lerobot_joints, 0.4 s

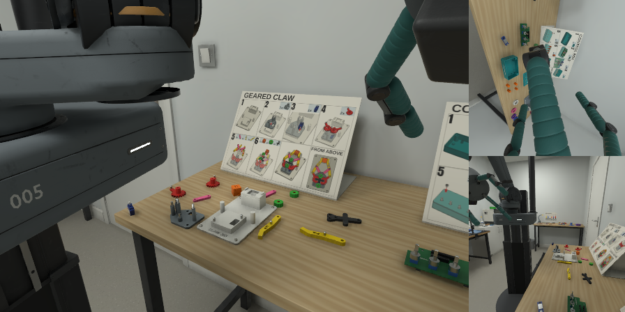R joints -27 63 13 137 41 75 44, 502 139 354, 35 72 -60, -62 66 43, 128. Torso joints 866. Base. Camera 392 -142 399, -39 86 -34, 91 40 -4
{"j1.pos": -26.8, "j2.pos": 63.3, "j3.pos": 13.3, "j4.pos": 137.1, "j5.pos": 41.0, "j6.pos": 74.9, "j7.pos": 44.5, "grip.pos": 100, "t1.pos": 866.3, "forward.pos": 0.0, "left.pos": 0.0, "turn_left.pos": 0.0}

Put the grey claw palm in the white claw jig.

{"j1.pos": -26.7, "j2.pos": 63.4, "j3.pos": 13.2, "j4.pos": 137.3, "j5.pos": 40.9, "j6.pos": 75.0, "j7.pos": 44.3, "grip.pos": 100, "t1.pos": 866.3, "forward.pos": 0.8, "left.pos": 0.0, "turn_left.pos": 12.4}
